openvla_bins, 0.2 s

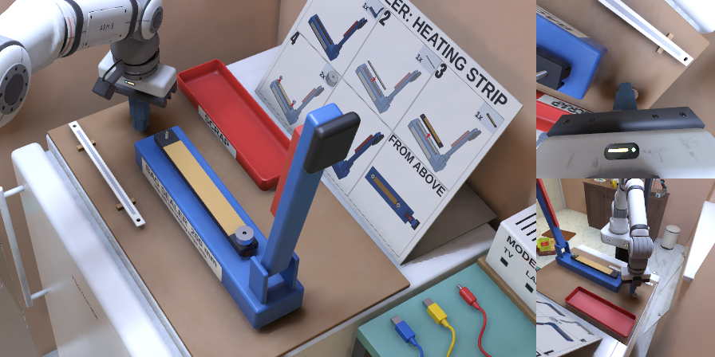R -205 -92 1443, -6 65 76, -93 -31 20, 0. Base. Camera 1077, 6 -65 -76

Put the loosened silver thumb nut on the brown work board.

127 132 132 128 129 130 93 128 128 128
